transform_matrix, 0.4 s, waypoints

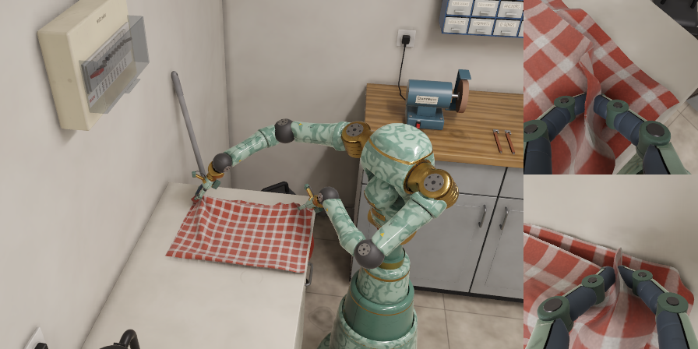R 479 -500 953, 51 -27 -82, -47 -88 0, 0, tips 0 -2 96, 0 6 97. L 198 -240 951, 0 -72 -70, -100 0 0, 0, tips 0 -7 94, 0 -13 96. Camera 1179 923 2169, -46 -67 -58, -82 57 -1
right matrix: 0.719 -0.471 0.511 0.479 -0.386 -0.882 -0.270 -0.500 0.577 -0.003 -0.816 0.953; gripper: 0.000; thumb: 0.000 -0.002 0.096; index: 0.000 0.006 0.097
left matrix: 0.002 -1.000 -0.003 0.198 -0.696 0.001 -0.718 -0.240 0.718 0.003 -0.696 0.951; gripper: 0.000; thumb: 0.000 -0.007 0.094; index: 0.000 -0.013 0.096

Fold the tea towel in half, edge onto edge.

right matrix: 0.730 -0.471 0.495 0.462 -0.390 -0.882 -0.264 -0.510 0.561 -0.001 -0.828 0.935; thumb: 0.000 0.018 0.083; index: 0.000 -0.022 0.077
left matrix: 0.002 -1.000 -0.003 0.178 -0.686 0.001 -0.728 -0.256 0.728 0.003 -0.686 0.932; thumb: 0.000 -0.019 0.084; index: 0.000 0.011 0.083
